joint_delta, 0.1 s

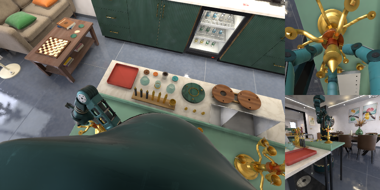R joints -60 13 111 43 -110 119, 198 344 1039, 0 0 -100, 78 -62 0, 41, tips 0 -29 152, 25 14 152, -25 15 152. Torso joints 844. Base. Camera 91 18 1719, 44 13 -89, 28 -96 0

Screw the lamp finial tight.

R501502496503494492501t500500500i500501500m500501500 B500500500
